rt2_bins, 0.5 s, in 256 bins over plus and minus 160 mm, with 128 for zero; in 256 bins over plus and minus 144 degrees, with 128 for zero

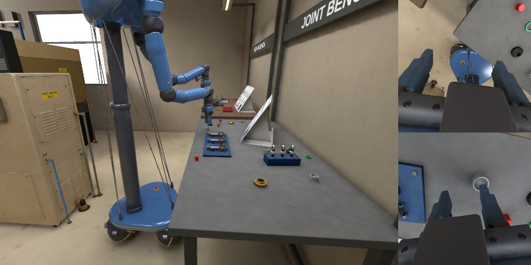R 456 -133 70, 0 -1 -100, 14 99 -1, 46. L 601 214 232, 0 0 -100, 0 -100 0, 94. Base. Camera -152 -1298 424, 40 86 -31, 91 -42 0

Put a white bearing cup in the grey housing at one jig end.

0 137 148 123 128 128 131 131 128 128 128 128 128 128 0 128 128 128
